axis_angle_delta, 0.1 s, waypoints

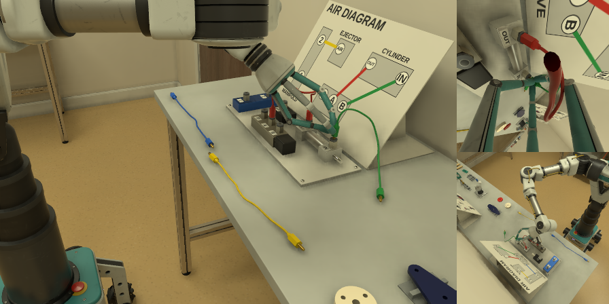R 677 -281 77, 52 -60 -61, 42 -45 79, 2, tips 0 -2 196, 9 3 199, -9 4 199. Base. Camera 162 -897 494, 35 78 -52, 91 -41 0

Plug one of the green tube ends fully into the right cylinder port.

position: 0.0 -0.1 -0.1; rotation: 0.66 0.68 0.33 0.2; gripper: 0.0; thumb: 0.0 0.4 -0.1; index: -1.7 -0.8 -0.7; middle: 1.5 -0.7 -0.6
base: 0.0 0.0 0.0
